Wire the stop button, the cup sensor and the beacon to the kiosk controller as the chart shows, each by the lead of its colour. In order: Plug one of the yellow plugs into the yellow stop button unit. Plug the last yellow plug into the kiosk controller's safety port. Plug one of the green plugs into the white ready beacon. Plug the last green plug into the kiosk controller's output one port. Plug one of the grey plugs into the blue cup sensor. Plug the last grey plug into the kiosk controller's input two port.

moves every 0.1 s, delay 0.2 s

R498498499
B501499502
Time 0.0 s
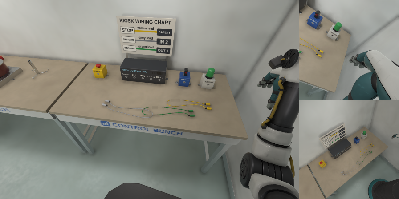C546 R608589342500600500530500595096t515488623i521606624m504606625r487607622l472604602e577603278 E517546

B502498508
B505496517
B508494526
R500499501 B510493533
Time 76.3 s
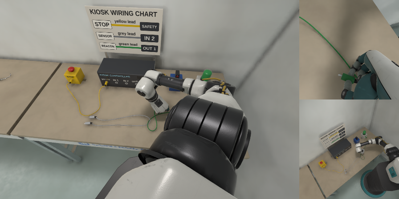C552 R518669370504586552569535437002t518534606i518558607m507545563r490543556l478542550e562596328 E443553

R444495537509474516500
R445499533507475516500
R448507528506477515500
R458513521504481513500
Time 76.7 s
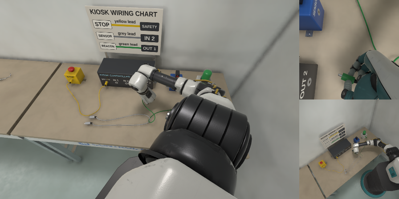C552 R493667388467575557577557470001t519534606i518557607m507545563r490543556l478542550e554601329 E443553

R469514513503485510500
R481510507502491506500
R492504501501496503500
Rt502519489i504482488m500501499
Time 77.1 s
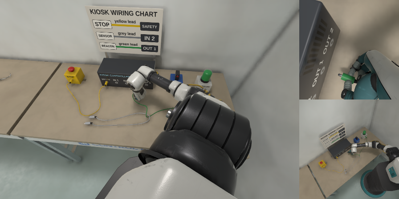C552 R477671396442565549571570491001t519534606i518558607m507545563r490543556l478542550e547606328 E443553

Rt501515492i503486491r500501499l500501500
R500499499t501510495i502489494m500501498l500501499
Rt501509496i502491495m500500499
R500499500l501500500
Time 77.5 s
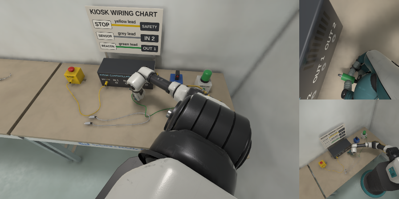C552 R475672396440564549570571493002t518534606i519558607m507545562r490543555l478542550e546607327 E443553

R501499504499500500500m500500501
R503499509
R504498514499499500500
R504499515
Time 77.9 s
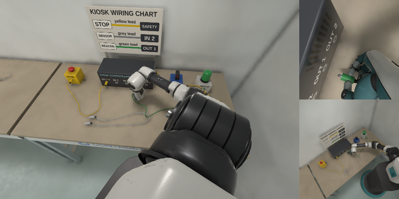C552 R476672398440564548570571492003t518534606i519558608m507545562r490544555l478542550e545607328 E443553

R503499513
R502498510
R501498508499501500500
R500497507498502500500
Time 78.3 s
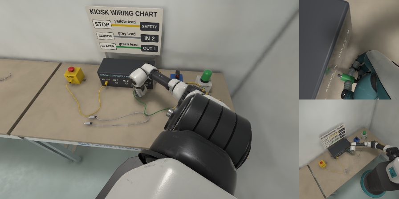C552 R478673404440564547570571492003t518534606i519558608m507546562r490544555l478542550e543605330 E443553

R500497507497503500500i501490494r500499501l500499501
R500496508496504500500t502512494i501488493
R499497508497503500500t503514492i503486491
R499498507498502500500t504516491i503484490
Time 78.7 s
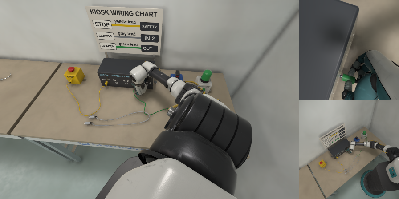C552 R478672407441566546569571487003t517534606i518558607m507546562r490543556l478542550e541605332 E443553

R500499507t504518489i504482488
R501499506500501500500t505520488i505481487
R502498506t505521488
R502497506
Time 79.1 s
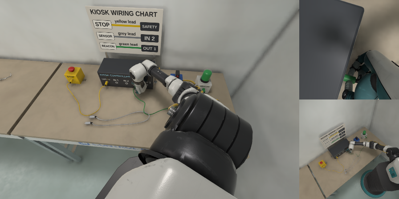C552 R478672409442567546569571483002t516534605i519558607m507546562r490543556l478541551e538604333 E443553

R502497507500501500500
R501498508
Rt505520487
hold
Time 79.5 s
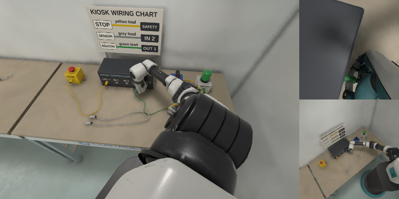C552 R478672409442567546568571482002t515535606i518558607m507546562r490543556l478541551e538604334 E443553

R501498507500500499500
hold
R501498507
R501498506502499500500
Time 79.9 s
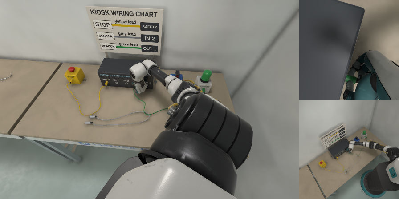C552 R478672410443568546568571481002t515535605i518558607m507546562r490543556l478542551e537604334 E443553

R501499503504497499500
R501500500505495499500
R500500498505495499500
R500500497504496499500
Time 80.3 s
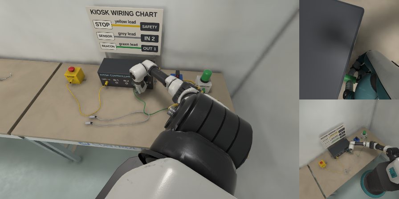C552 R478672409442566547569571486002t516535605i518558607m507546562r490543556l478541551e538604333 E443553

R500500497502497500500
hold
hold
Rt502514492i503487492
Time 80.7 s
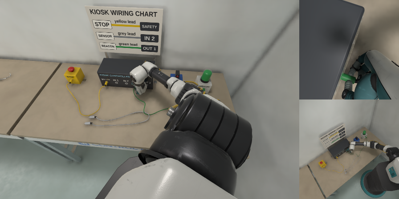C552 R478672408440565547570571492002t517535606i518558607m507546562r490543556l478541551e541605331 E443553

R500499499t500503498i501496498
R501499500t500498500i500501500
Rt500496500i500503500
Rt500494501i499507500m500500501r500500501l500500501
Rt500490501i499511500m500499505r500499502l500499504
R499499499t500490501i499508500m500499506r500498506l500499503
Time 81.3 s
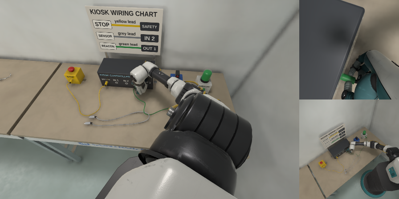C552 R478672408439565546570571492005t517532606i518559607m507546562r490543556l478541551e541605331 E443553

Rt500496500m500500506r500499504l501498505
R500496498t500501499m500500506l501500503
R505492497m500499505r500500502l500500503
R509487495m499499504l500500502
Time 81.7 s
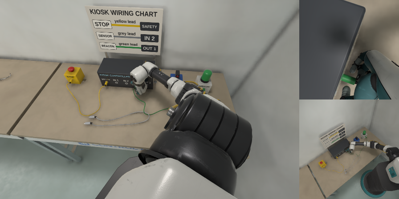C552 R478673408439565546570571492020t517522607i517569607m507545568r490541561l478540555e541605331 E443553

R510482489t500501500r500500502
R508481481r500500502l500500501
R502483472m500500501l500500501
R497485469r500500502
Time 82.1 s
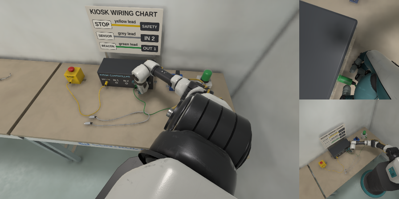C552 R481668406440565547570571492017t517525606i517569607m506544573r490541563l478540558e547602332 E443553

R496488473
R497492482r500499501
R498496492r500499501l501499501
R498498497
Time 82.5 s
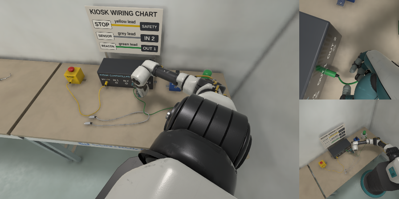C552 R481662394440564547570571492016t517525606i517569607m506544574r490541565l478540559e555597331 E443553

hold
hold
B498500501
B488502505
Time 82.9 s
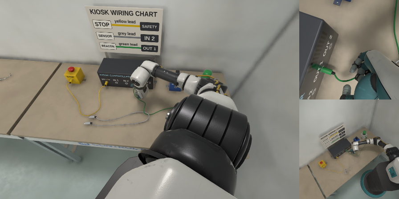C552 R480662392440565547570571492016t517525606i517569607m506544574r490540566l479539560e555597331 E443553

B473504511
B460505517
R505495495501500500500 B454505519
B456505517
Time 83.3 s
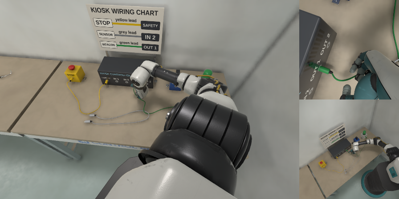C553 R481662391440565546570571492016t517525606i517569607m506544574r490540566l479539560e558597329 E443553

B467504513
B483502507
hold
hold
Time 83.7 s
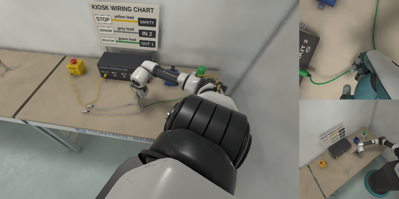C552 R479661393439564547570571493016t517525606i517569607m506544574r490540566l479539560e553597333 E443553

hold
hold
hold
hold
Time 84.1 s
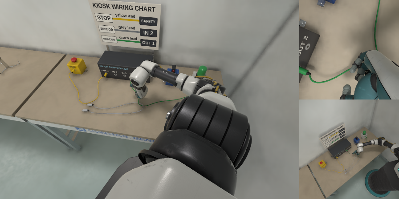C553 R480662392440565546570571492016t517525606i517569607m506544574r490540566l479539560e556598330 E443553

hold
hold
hold
R489500494497502507500t500501500i500499500
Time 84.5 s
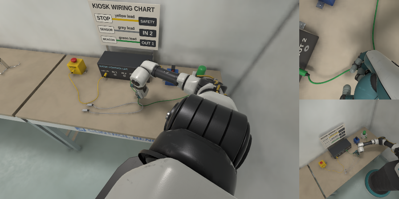C552 R480661392440565547570571492016t517525606i517569607m506544574r490540566l479539560e555597332 E443553

R478500487493504515500t500504499i500497499m500500498r500500499l500500499
R469498482489507523500t500502500i500499500m500500499r499500500l500501500
R463494481487510528500t500499500m500500501
R460489483486513531500t500498501m500500501r500500501
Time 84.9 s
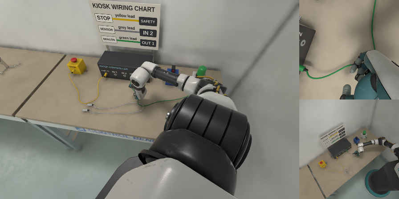C552 R476662390435560545562577487015t517526606i517568607m506544574r490540566l479539560e555598330 E443553

R460484486485516533500
R463480491483519534500l500499500
R467477496483520533500
R472477501484520530500
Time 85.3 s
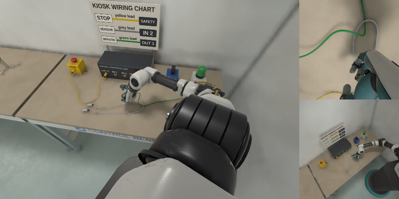C552 R459657383422538549519590462015t517526607i517568607m506544574r490540566l479540560e554602327 E443553

R477478503484520527500
R484481504486518523500
R488483505488516520500
R492487504490512515500
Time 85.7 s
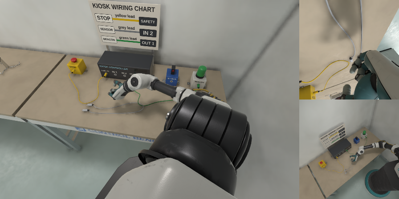C552 R447648384427518566467575443015t517526607i517568607m506544574r490540566l478539560e552608323 E443553

R494490503492509511500
R496494501496505506500
hold
hold
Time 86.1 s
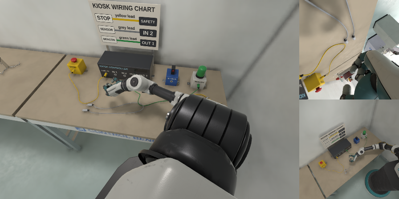C552 R444642387437513577441555442015t517526607i517568607m506544574r490540566l478539560e550611320 E443553

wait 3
R500498498
hold
R500498498
hold
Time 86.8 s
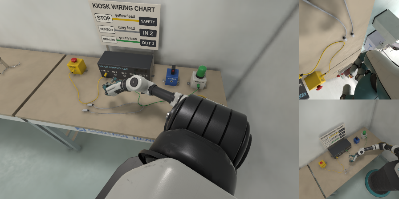C552 R444642387438513577439553442015t517526607i517568607m506544574r490540566l478539560e550611320 E443553

hold
hold
R498497499499502502500
R494493501495506507500
R490488503490510513500
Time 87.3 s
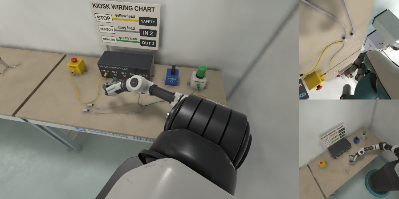C552 R444642387438513578438553442015t517526607i517568607m506544574r490540566l478539560e551611320 E443553

R488485506485516520500
R488483508479521526500
R490484510474524530500
R492487511470527532500
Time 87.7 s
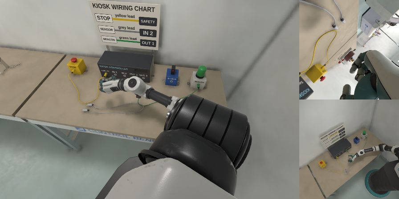C552 R441637390450514586419526448015t517526607i517568607m506544574r490540566l478539560e547615317 E443553

R495494510466529534500
R497502507464529534500
R497509503464527532500
R496514498465525529500
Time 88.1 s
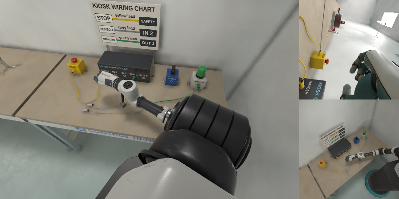C552 R439636395474538589407466487015t517526607i517568607m506544574r490540566l478539560e538622309 E443553

R496518494467522526500
R496519490472518520500
R495516490477515515500
R496510492485510509500
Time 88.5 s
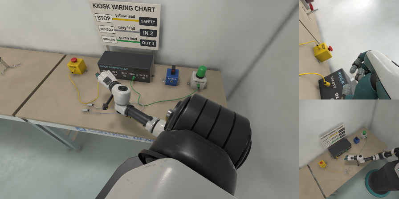C552 R439644394479569569432439541015t517526607i517568607m506544574r490540566l478539560e527628301 E443553

R498505495492505505500
R499501497
hold
hold
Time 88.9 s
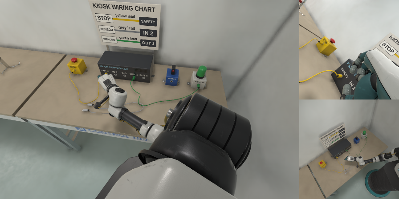C552 R437649391477579557446441560015t517526607i517568607m506544574r490540566l478539560e521629297 E443553

hold
R495501494493504505500
R488505487485509512500
R479508479478513517500
R473511472472516520500
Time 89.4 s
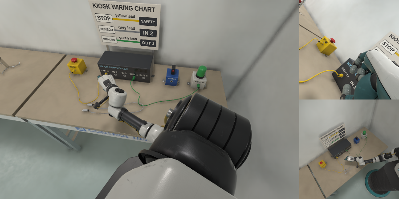C552 R436650390476581554449442564015t517526607i517568607m506544574r490540566l478539560e520629296 E443553

R466515467467518521500
R463521465466517518500
R467526469471514510500
R474529476476510503500
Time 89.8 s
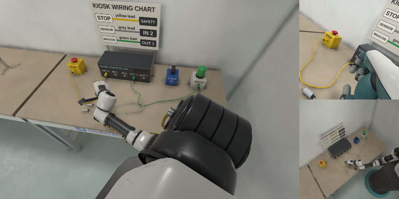C552 R425655378461588528481463591015t517526607i517568607m506544574r490540566l478539560e507630289 E443553

R484527485484506499500
R494522494491503496500
R499512498
R500503499
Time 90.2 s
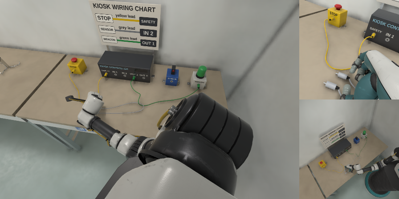C552 R413668367455589503499496600015t517526607i517568607m506544574r490540566l478539560e495627287 E443553

hold
hold
hold
hold
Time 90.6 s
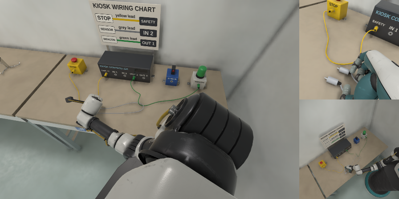C552 R413671367458591500500500600015t517526607i517568607m506544574r490540566l478539560e493626287 E443553

hold
R501498500
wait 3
R494502498
R488505497500499500500
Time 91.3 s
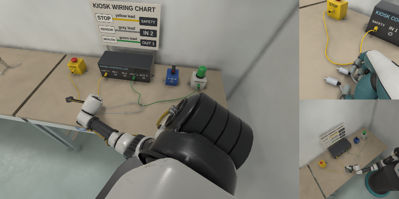C552 R413671367458591500499500600015t517526607i517568607m506544574r490540566l478539560e493626288 E443553

R482508496
R480511496
R484514496
R491514496500499500500
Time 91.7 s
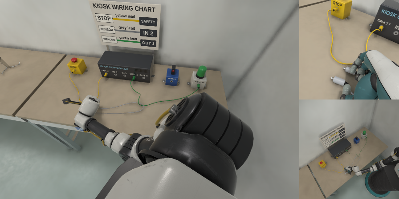C552 R407675366458591500499500600015t517526607i517568607m506544574r490540566l478539560e489625288 E443553

R497510496
R500505495
R501505494
R501506495i500500501
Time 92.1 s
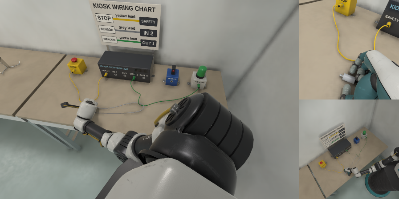C552 R404680365458591499498500600015t517526607i517568607m506544574r490540566l478539560e485622289 E443553

hold
R500501500
R500499501
hold
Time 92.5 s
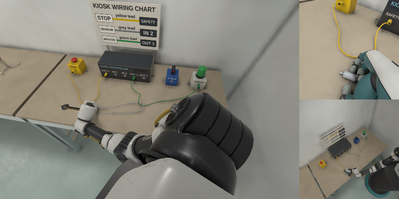C552 R404682364458591499498500600015t517526607i517568608m506544574r490540566l478539560e485623289 E443553

Rm500500501
hold
Rt500505500i500495500
hold
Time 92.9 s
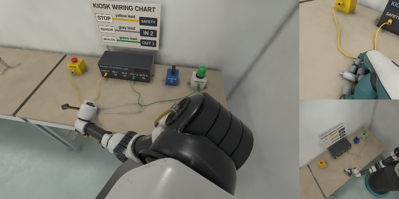C552 R404682364458591499498500600015t517526607i517568608m506544574r490540566l478539560e485622289 E443553

Ri500495500
Ri500499500
Rt500501500
Rt500502500
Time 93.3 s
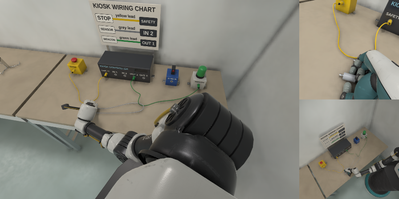C552 R404682364458591499498500600008t517530607i518564608m506543574r490540566l478539560e485622289 E443553

Rt500503500
Rt500503500
Rt500503500
hold
Rt500502500
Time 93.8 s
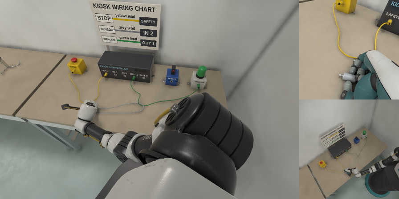C552 R404682364458591499498500600005t518533607i518564608m506543574r490540566l478539560e485622289 E443553

hold
hold
Rt501505496i502491496m500500499r500500498l501501499
Rt501513491i503484491m500500497r500500497l501500497
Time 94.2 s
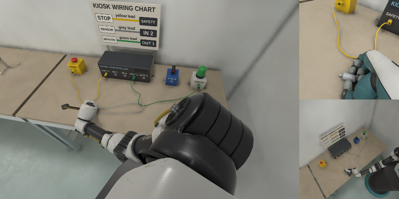C552 R404682364458591499498500600003t518535607i517564608m506543574r490540566l478539560e485622289 E443553

Rt503519486i505479486
Rt502515491i503485491m500500497r500500497l501500497
Rt501513493i502487494m500500497r500500497l501500497
Rt501510495i502489496m500500497r500500497
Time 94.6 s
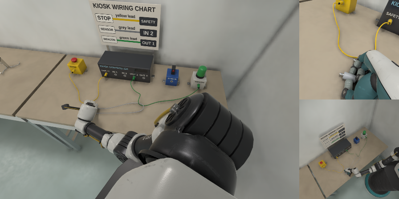C552 R404682364458591499498500600000t518537605i518560606m506543571r490540564l479539557e485622289 E443553

Rt500507496i500492497m500500497r500500497l500500498
Rm500500497r500500497l500500498
Rm500500497l500500498
Rm500500497r500501498l500501498
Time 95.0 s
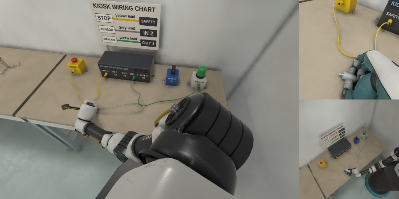C552 R404682364458591499498500600001t518537605i519561607m506544568r491540560l479539554e485622289 E443553

hold
Rm500501498r499501498
hold
Rr499501499l500501499
hold
R501489499500501500500
R502477500t501507497m500501499r500502499l500501500
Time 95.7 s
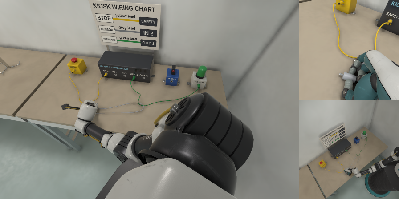C552 R404682364458591499498500600001t518537605i518561607m506545563r490541557l479540552e485622289 E443553

R512467505500505500500
R525464511500509500500
R541468519500515500500t501509496i502490495
R552476525500519500500t501512494i502487493
